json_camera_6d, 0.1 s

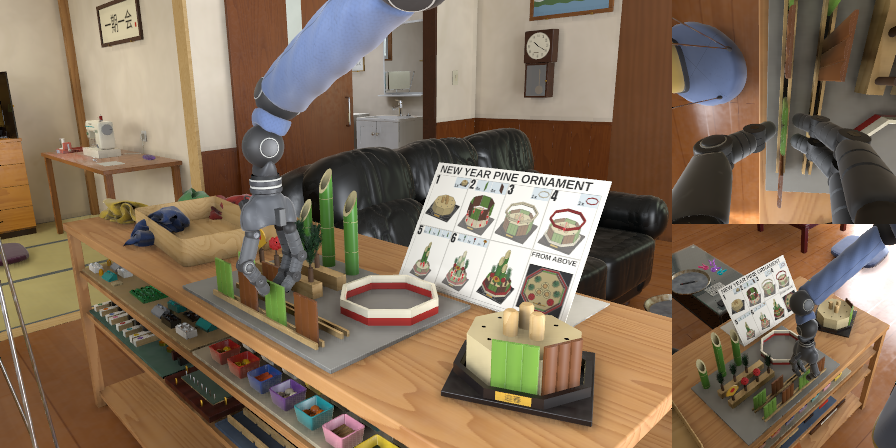R -122 113 1078, 4 97 25, 76 -19 62, 19, tips 0 -22 177, 15 20 178, -15 20 178. Camera 476, -4 -97 -25
{"arm": {"position": [-0.122, 0.113, 1.078], "rotation": [-0.644, -0.165, 0.747, 0.764, -0.191, 0.616], "gripper": 0.019, "thumb": [0.000, -0.022, 0.177], "index": [0.015, 0.020, 0.178], "middle": [-0.015, 0.020, 0.178]}}

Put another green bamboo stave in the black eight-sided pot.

{"arm": {"position": [-0.123, 0.113, 1.078], "rotation": [-0.644, -0.167, 0.746, 0.764, -0.193, 0.616], "gripper": 0.018, "thumb": [0.000, -0.019, 0.177], "index": [0.015, 0.017, 0.178], "middle": [-0.015, 0.018, 0.178]}}
